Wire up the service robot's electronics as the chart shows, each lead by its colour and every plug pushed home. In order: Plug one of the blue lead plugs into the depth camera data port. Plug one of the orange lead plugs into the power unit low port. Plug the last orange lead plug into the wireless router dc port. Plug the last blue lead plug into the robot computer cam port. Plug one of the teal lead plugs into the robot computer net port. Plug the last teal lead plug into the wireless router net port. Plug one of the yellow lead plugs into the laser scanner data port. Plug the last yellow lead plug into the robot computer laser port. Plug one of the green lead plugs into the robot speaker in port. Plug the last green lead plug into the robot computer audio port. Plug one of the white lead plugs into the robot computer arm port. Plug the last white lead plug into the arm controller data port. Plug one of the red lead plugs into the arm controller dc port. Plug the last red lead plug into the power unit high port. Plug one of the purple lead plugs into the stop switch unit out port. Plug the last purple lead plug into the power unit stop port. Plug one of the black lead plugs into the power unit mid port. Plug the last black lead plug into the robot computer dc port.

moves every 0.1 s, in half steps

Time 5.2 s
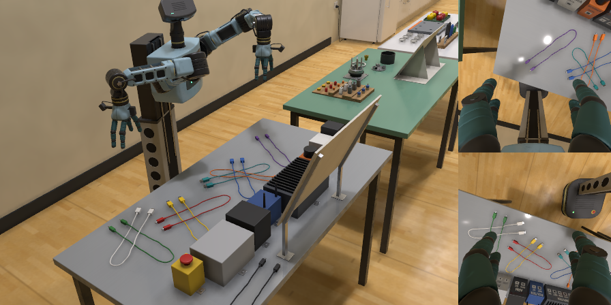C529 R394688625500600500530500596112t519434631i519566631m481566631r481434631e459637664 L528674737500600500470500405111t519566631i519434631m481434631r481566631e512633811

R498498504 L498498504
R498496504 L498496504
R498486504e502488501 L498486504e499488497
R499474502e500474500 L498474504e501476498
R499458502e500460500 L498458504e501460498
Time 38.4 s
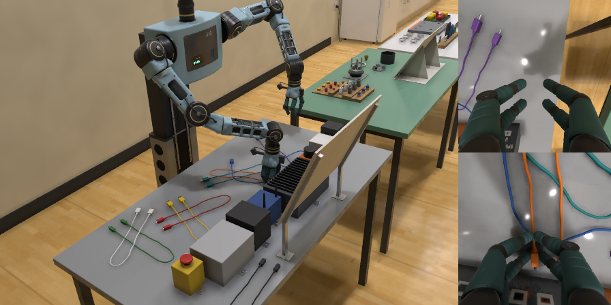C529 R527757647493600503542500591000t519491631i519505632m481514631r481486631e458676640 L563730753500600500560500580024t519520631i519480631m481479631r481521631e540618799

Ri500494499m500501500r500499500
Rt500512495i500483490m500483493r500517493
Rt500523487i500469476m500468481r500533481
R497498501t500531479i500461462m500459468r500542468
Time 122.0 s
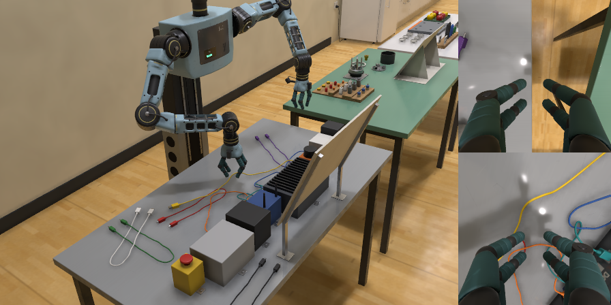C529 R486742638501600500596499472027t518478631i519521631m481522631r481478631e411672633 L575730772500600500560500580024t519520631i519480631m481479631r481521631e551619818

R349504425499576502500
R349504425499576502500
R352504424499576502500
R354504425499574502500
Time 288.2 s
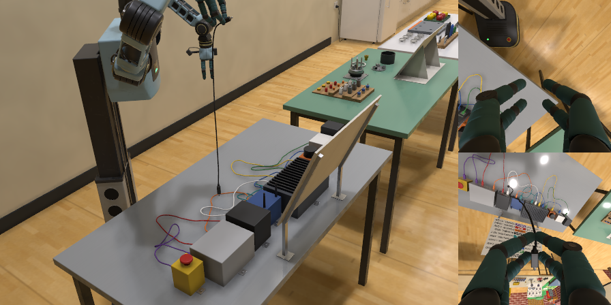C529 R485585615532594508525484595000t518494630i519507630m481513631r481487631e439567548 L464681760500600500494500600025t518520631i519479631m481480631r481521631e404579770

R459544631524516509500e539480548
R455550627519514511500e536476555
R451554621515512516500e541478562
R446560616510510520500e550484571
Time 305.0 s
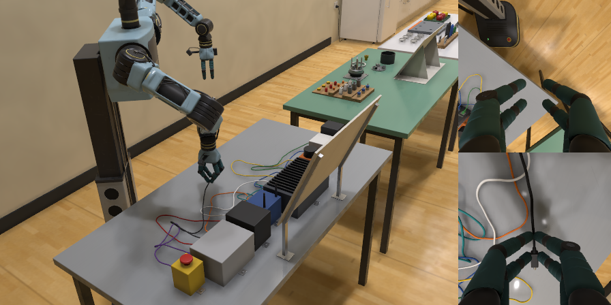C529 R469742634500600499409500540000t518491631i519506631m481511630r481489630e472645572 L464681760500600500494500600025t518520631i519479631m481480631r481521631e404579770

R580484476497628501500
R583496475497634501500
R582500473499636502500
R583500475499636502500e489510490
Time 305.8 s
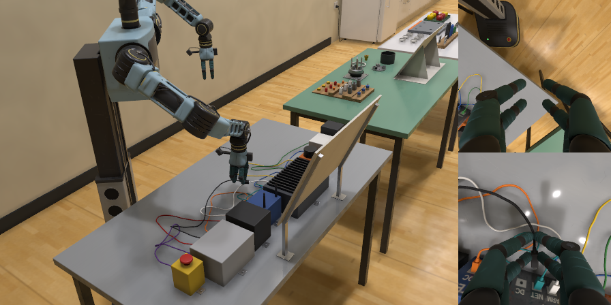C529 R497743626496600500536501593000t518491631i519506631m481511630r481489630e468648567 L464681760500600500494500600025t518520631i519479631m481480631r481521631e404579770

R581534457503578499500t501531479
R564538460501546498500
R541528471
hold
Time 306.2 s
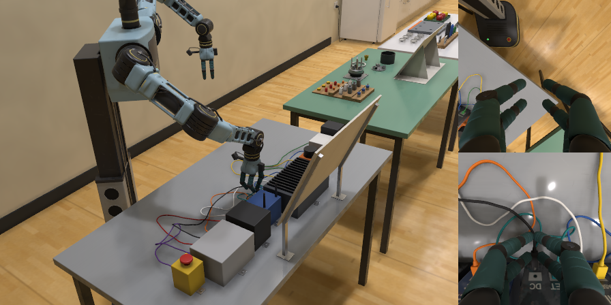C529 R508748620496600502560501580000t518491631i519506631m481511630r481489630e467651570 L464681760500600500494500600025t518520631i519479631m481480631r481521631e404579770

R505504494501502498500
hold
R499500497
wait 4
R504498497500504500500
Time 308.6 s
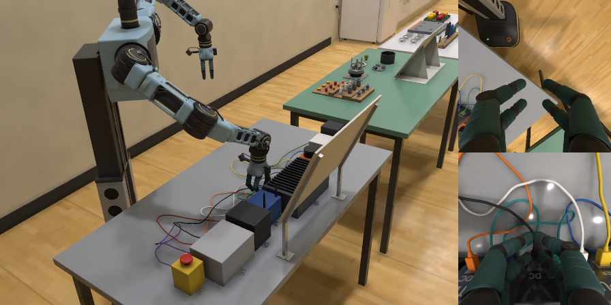C529 R513748617496600503563500577000t518491631i519506631m481511630r481489630e468652572 L463681760500600500494500600025t518520631i519479631m481480631r481521631e404579771

R504500491
R494500499e504494497
R493500501
R493500501
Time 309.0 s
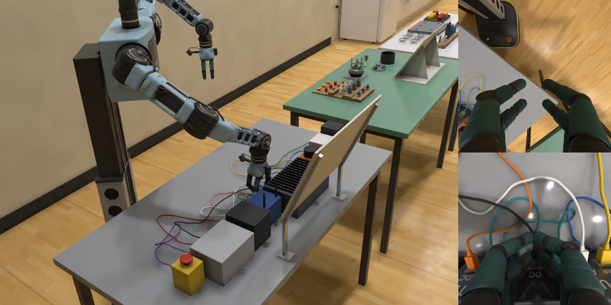C529 R513749617497600503564500577000t518491631i519506631m481511630r481489630e468651572 L464681760500600500494500600025t518520631i519479631m481480631r481521631e404579771

hold
hold
hold
Rt501528482i500462469m500462472r500537473
R496498498t501514491i500479486m500478487r500522488
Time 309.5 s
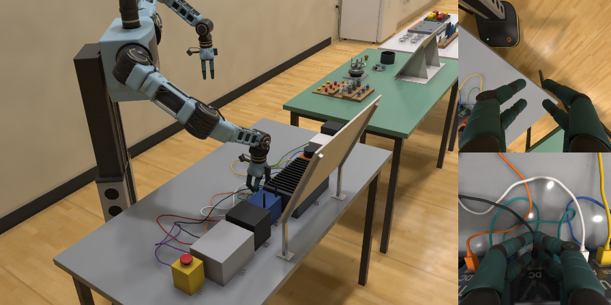C529 R513749617497600502564500577000t518491631i519506631m481511630r481489630e468651572 L464681760500600500494500600025t518520631i519479631m481480631r481521631e404579770

Rt501496499i500503498m500499499r500501499
R497498496t501490500i500513500m500508501r500492501
R499498497t501489501i500515501m500508501r500491501
R498494499m500508500r500492501
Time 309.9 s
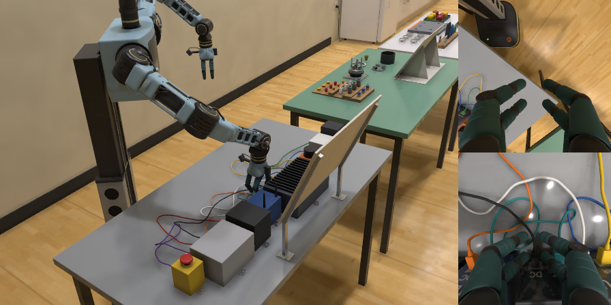C529 R513748617497600503564500577019t519481631i519517631m481518631r481482631e468651572 L464681760500600500494500600025t518520631i519479631m481480631r481521631e404579770

R494474504499496497500t500497500i500505500m500504500r500497500
R484450510495492496500i500501500m500501500
R458436528495492493500t500501500i500499500m500499500r500501500
R430434548495494496500t500494500i500506500m500506500r500494500
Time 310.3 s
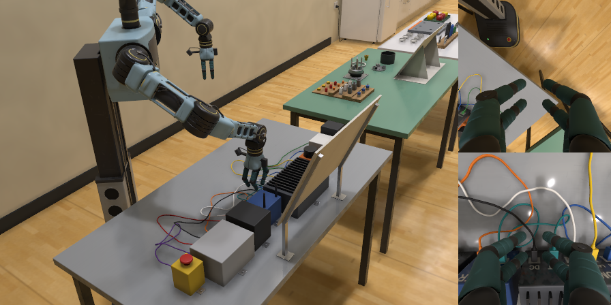C529 R509741620499600500561500579023t519480631i519520631m481520631r481480631e468648568 L464681760500600500494500600025t518520631i519479631m481480631r481521631e404579770

R406440566t500489500i500511500m500511500r500489500
R395448576m500510500
R389454580e505500509
R391460579e508504520
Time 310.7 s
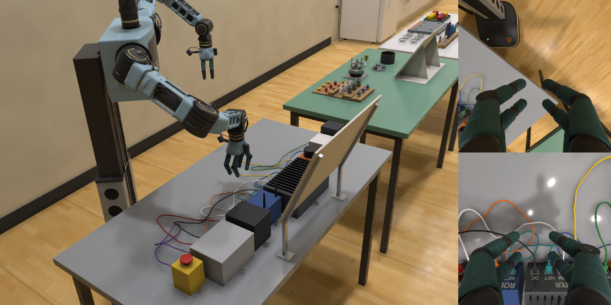C529 R493732632500600500560500580044t519469631i519530631m481530631r481470631e468647566 L464681760500600500494500600025t518520631i519479631m481480631r481521631e404579770

R405466568500500500500
R426474553
R454484531
R476492513
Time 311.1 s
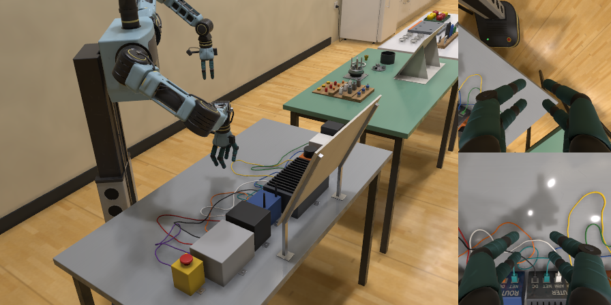C529 R482728641501600499560500580045t519469631i519531631m481530631r481470631e469648569 L464681760500600500494500600025t518520631i519479631m481480631r481521631e404579770

hold
hold
hold
hold
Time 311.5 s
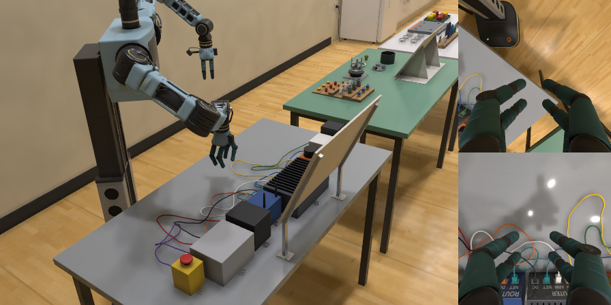C529 R481728641500600499560500580045t519469631i519531631m481530631r481470631e469648570 L464681760500600500494500600025t518520631i519479631m481480631r481521631e404579770

hold
hold
hold
hold
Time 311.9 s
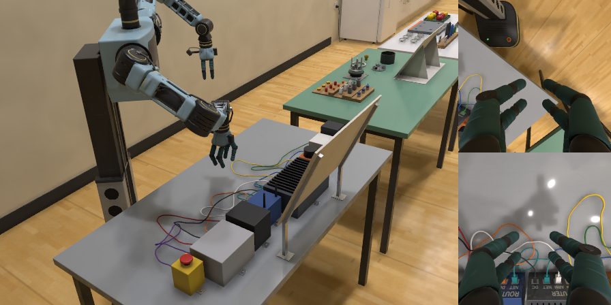C529 R481728641500600499560500580045t519469631i519531631m481530631r481470631e469648570 L464681760500600500494500600025t518520631i519479631m481480631r481521631e404579770

done
